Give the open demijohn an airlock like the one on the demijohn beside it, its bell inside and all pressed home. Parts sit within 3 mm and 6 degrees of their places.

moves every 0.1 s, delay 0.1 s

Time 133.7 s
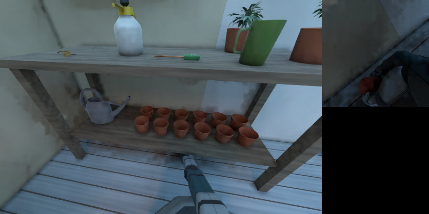C535 R543737452443524579581500558035t516518624i522569627m504567626e547669328 E500534

hold
Ri499497499
hold
hold
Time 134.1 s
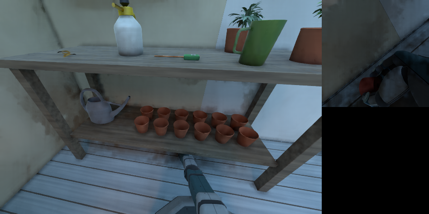C535 R543737452443524579581500558034t515518624i521567626m504566626e547669328 E500534

hold
R500499500
R500497500e500497500
R500496500
Re500499499
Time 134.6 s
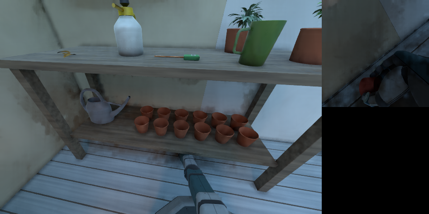C535 R543737452443524579581500558034t515517624i521567626m504566626e547669328 E500534

Re500502498
Re500503497
Re500503497
Re500503497
Re500503497
Re500503497
B498500500
B491500500
B478500500
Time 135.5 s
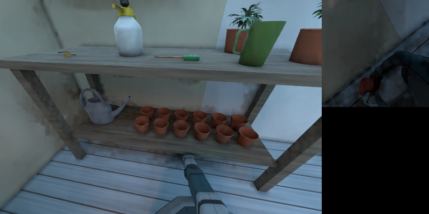C535 R543737452443524579581500558034t515517624i521567626m504566626e547668328 E500534

B463500500
B451500499
B442500499
B437500499
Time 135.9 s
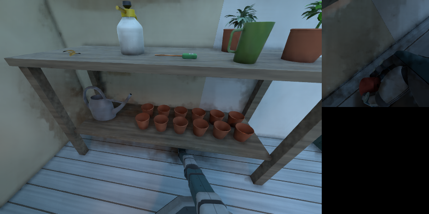C535 R543737452443524579581500558034t515517624i521567626m504566626e547668329 E500534

B435500500
B438500500
B444500499
B454500499
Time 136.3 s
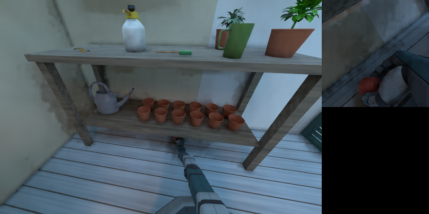C535 R543737452443524579581500558034t515517624i521567626m504566626e547668329 E500534

B466500500
B480500500
hold
hold
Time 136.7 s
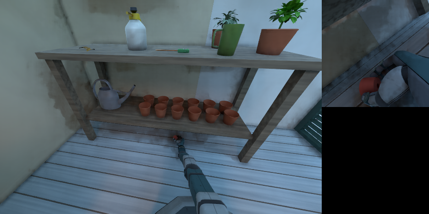C535 R543737452443524579581500558034t515517624i521567626m504566626e547668329 E500534

hold
hold
R499497494
R499492487499500500500
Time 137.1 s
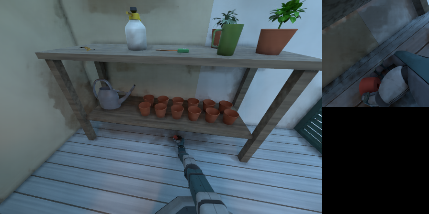C535 R543737452443524579581500558034t515517624i521567626m504566626e547668329 E500534

R497486479498500500500
R495485473497499500500
R493483469497499500500
R492482468497499500500
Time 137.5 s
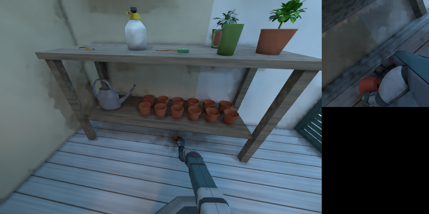C535 R542733444443526578581501558034t515517624i521567626m504566626e547648338 E500534

R491481469497499500500
R490482471497499500500
R489482472497498500500
R488482472496498500500
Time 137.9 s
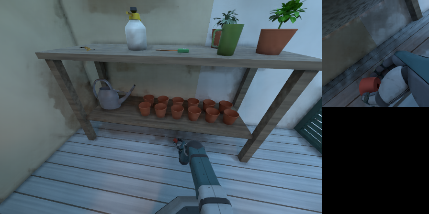C535 R539726431442529576580504559034t515517624i521567626m504566626e546630342 E500534

R487481473496498500500
R485482474495497501500
R484482475495497500500
R483481476495497500500
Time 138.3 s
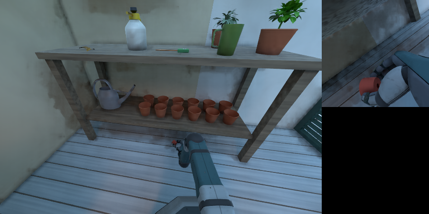C535 R536719421441533574579506561034t515517624i521567626m504566626e544616342 E500534

R482482477494497500500
R481483478494496500500
R481483479494496500500
R481484479494496500500
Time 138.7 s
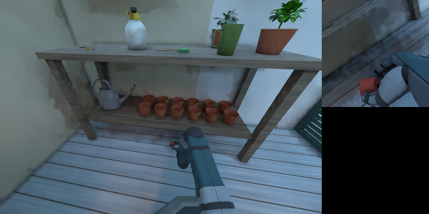C535 R529712411438539568577512563034t515517624i521567626m504566626e540603340 E500534

R480483480494496500500
R479484480494495499500
R479484479494495499500
R479485477494495499500
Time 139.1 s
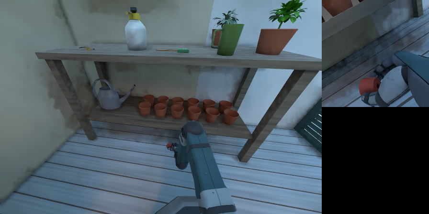C535 R521705401434545560573517567034t515517624i521567626m504566626e536592337 E500534

R478485477494495499500
R478485477494495499500
R478486477495495499500
R478488477495495499500
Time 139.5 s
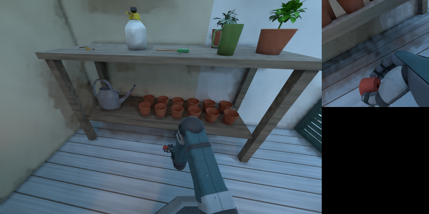C535 R512699392431551551568522570034t515517624i521567626m504566626e532581331 E500534

R477489476495494499500
R477489476495494499500
R477489476496494499500
R475490476496493499500
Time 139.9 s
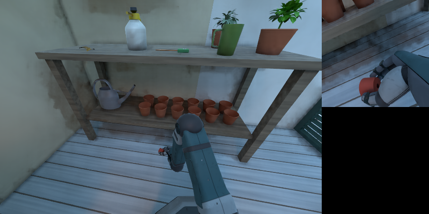C535 R504694382428555542563526573034t515517624i521567626m504566626e527573325 E500534

R475490476496493499500
R475490477496493499500
R475490477496493499500
R474491476496492499500
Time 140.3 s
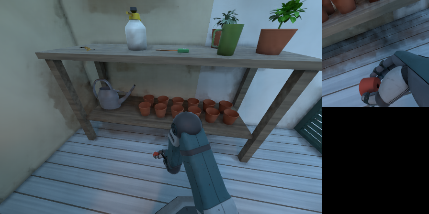C535 R494690372425558532556529577034t515517624i521567626m504566626e522566318 E500534

R474491475496492498500
R474491475496492498500
R474493476497492499500
R473494477497492499500
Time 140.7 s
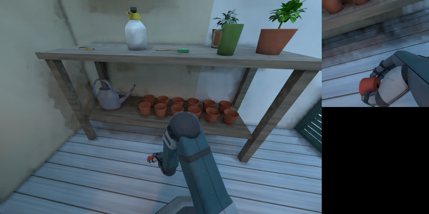C535 R485687363424561522549532581034t515517624i521567626m504566626e518560311 E500534

R474494479497492499500
R477494482498493499500
R482496486498495499500
R487498490499496499500
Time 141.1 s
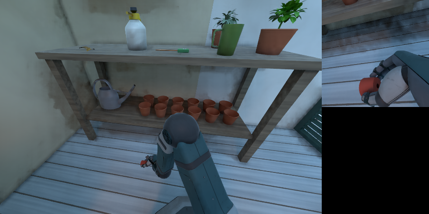C535 R475684354423563511541534584034t515518624i521567626m504566626e515557305 E500534

R493499495
R497499498500499500500
hold
hold
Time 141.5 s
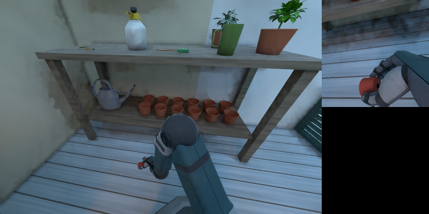C535 R471684350424564507537535586034t515518624i521567626m504566626e513556303 E500534

E501500
E515503
E541507
E575513
E608518
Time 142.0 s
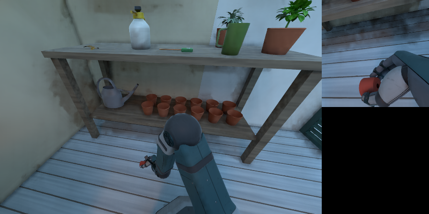C535 R477683352424564511542535584034t515518624i521567626m504566626e517556302 E503535

E634522
E650524
E653525
E644524
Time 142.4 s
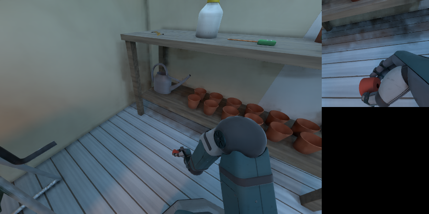C540 R539682349438564546577535554034t515518624i521567626m504566626e551554286 E531540

E623521
E593515
E557509
hold
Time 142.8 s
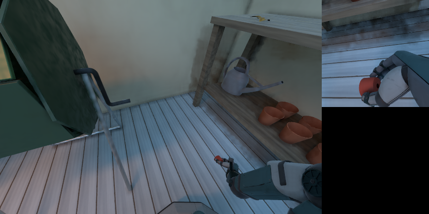C545 R597680311472564571593535505034t515518624i521567626m504566626e574552252 E563545

hold
hold
hold
hold
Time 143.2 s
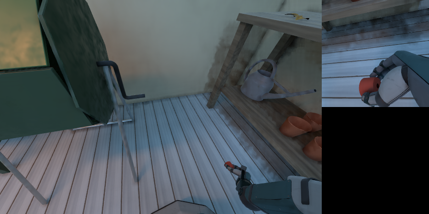C546 R604679302479564574594535496034t515518624i521567626m504566626e575552245 E569546

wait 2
B500500506
B500500516
B500500529
R499500500 B500500541
R499500501 B500500552
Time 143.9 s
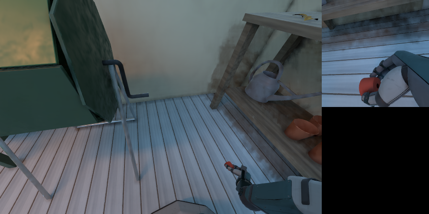C546 R604679302479564574594535496034t515518624i521567626m504566626e575552245 E569546

B500500561
B500500568
R499500500 B500500574
B500500579
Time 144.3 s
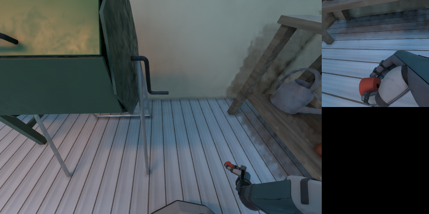C546 R604679302479564574593535496034t515518624i521567626m504566626e575552245 E569546

B500500582
B500500583
B500500581
R500500500500500500500 B500500578
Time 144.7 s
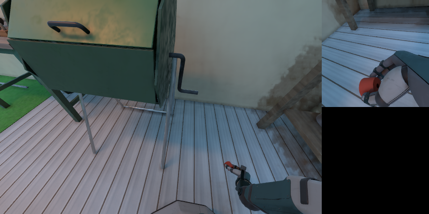C546 R604679302479564574593535497034t515518624i521567626m504566626e575552245 E569546

B500500572
B500500566
R500499500 B500500558
B500500548
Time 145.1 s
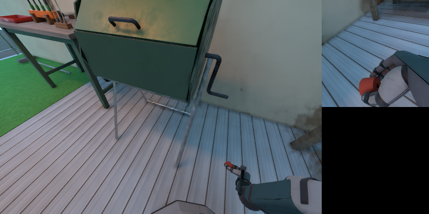C546 R604679302479564574593535496034t515518624i521567626m504566626e575552245 E569546

B500500537
R500500500 B500500526
R501500500 B500500513
R501500499
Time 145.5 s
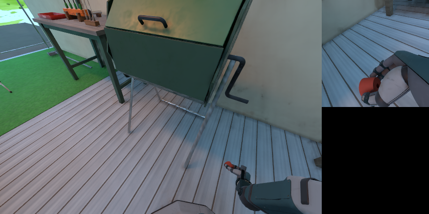C546 R604679302479564574593535496034t515518624i521567626m504566626e575552245 E569546

hold
hold
R499500500 B500500500
R492501502499498501500
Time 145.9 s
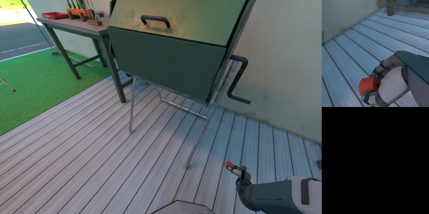C546 R604679302479564574594535496034t515518624i521567626m504566626e575552245 E569546

R483502504498496501500
R472503506497493502500
R463503507497491502500
R458504508496490502500
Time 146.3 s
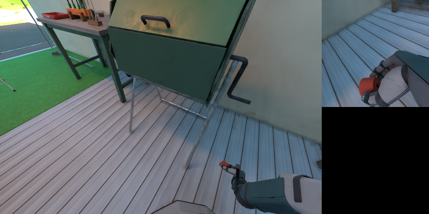C546 R597680303474566571593537500034t515518624i521567626m504566626e573552246 E569546

R456505508496489502500
R455505509497489502500
R454504508498489502500
R454504508498488501500
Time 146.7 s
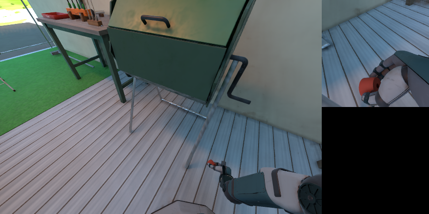C546 R578683306461568562591540514034t515518624i521567626m504566626e565551249 E569546

R453504508498488501500
R453503509498488501500
R453503508499488501500
R452502506500488500500
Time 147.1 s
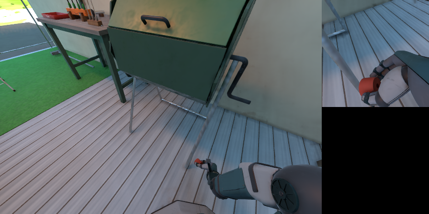C546 R561684309452569554588541526034t515518624i521567626m504566626e557552253 E569546

R452501504501487500500
R452501502501487500500
R453502500501488500500
R453502500501488501500
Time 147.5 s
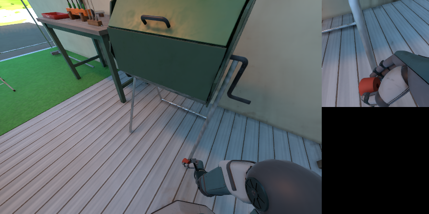C546 R543685310443569544582540541034t515518624i521567626m504566626e548552255 E569546

R453501499502488501500
R452502499502488501500
R452502500502488501500
R452502501503488501500
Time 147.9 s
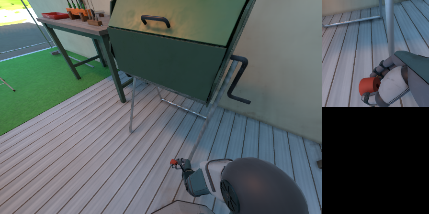C546 R524686310437569536574540555034t515518624i521567626m504566626e538554257 E569546

R452502502503489501500
R453503504503489501500
R453503508503490501500
R455505511504491502500
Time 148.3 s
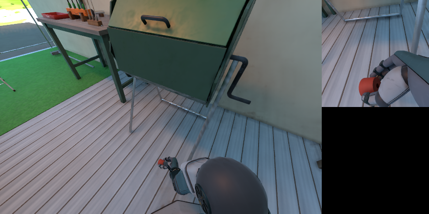C546 R502687311430567527562537569034t515518624i521567626m504566626e528557258 E569546

R458506514505492502500
R461509517506493502500
R464511519506494503500
R467513519507495504500
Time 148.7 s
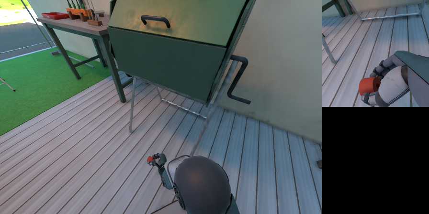C546 R487690317427564523554534577034t515518624i521567626m504566626e519563261 E569546

R469514520507496504500
R470516520508496504500
R472516521508497504500
R473516522508497505500
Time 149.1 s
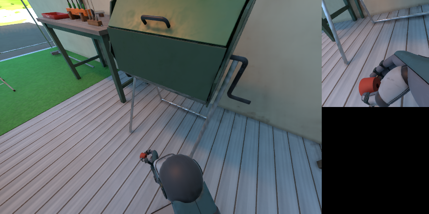C546 R472696326422557525547528584034t515518624i521567626m504566626e512574266 E569546

R474516522508498505500
R476517522509498505500
R477518522509498505500
R478519523508498504500
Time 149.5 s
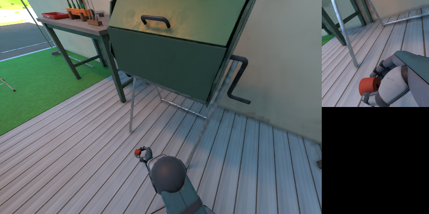C546 R461703335417549528542521588034t515518624i521567626m504566626e506588270 E569546

R479519523508499505500
R481518524508499505500
R482519525508499505500
R483520526509500505500
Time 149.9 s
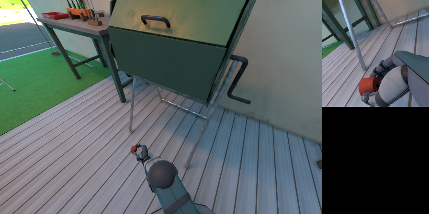C546 R451710345414540531539513591034t515518624i521567626m504566626e502604273 E569546

R485523525509500505500
R487526524508500505500
R489529521508500505500
R494530516507500504500
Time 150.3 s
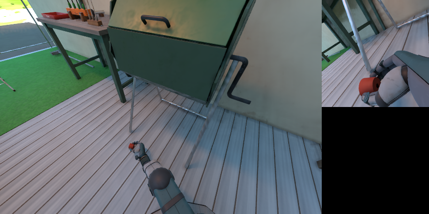C546 R444720354411530534537505593034t515518624i521567626m504566626e501625273 E569546

R499529511505501503500
R502524507503501502500
R503518504502501501500
R503509502
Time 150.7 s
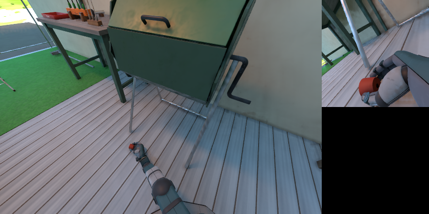C546 R442731358410524536537500593033t515518624i521567626m504566626e504647269 E569546

hold
hold
hold
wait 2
R500501500
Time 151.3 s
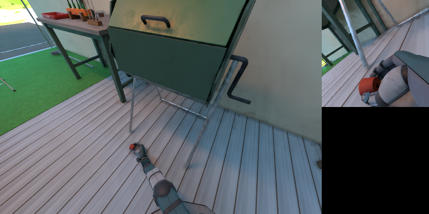C546 R442732358410524537538500593033t515518624i521567626m504566626e505651268 E569546

R500502500
R500503500
R500502500
R500502500
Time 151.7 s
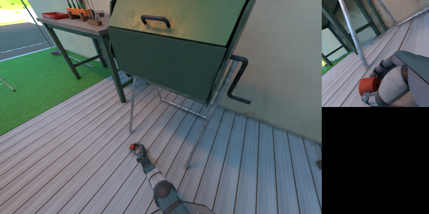C546 R442733358410524537538500593033t515518624i521567626m504566626e505652267 E569546

hold
R500501500
R500501500
R500502500
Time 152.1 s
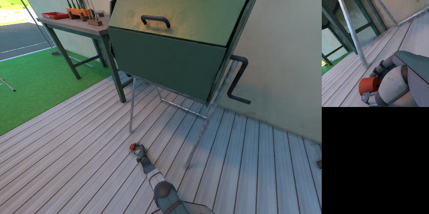C546 R442734358410524537538500593033t515518624i521567626m504566626e505653267 E569546

R499502500500500500500
R500500500
hold
hold
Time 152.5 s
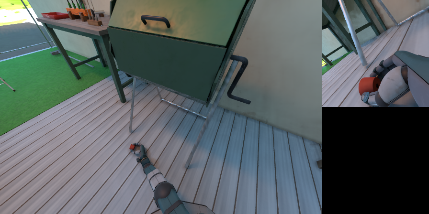C546 R442734358410524537538500593033t516518624i521567626m504566626e506654267 E569546

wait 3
Rt499505500m500497499
Rt500502500i500499500m500499500
R500500499t500499500i500501500m500501500
Rt500497500i500503500m500503500
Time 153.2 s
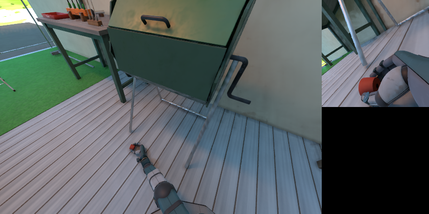C546 R442734358410524537538500593034t516517624i521567626m504566626e506654267 E569546

Rt500495500i500505500m500505500
Rt500487500i500518500m500518500
Rt500481500i500524500m500524500
Rt499487500i500519499m500520499
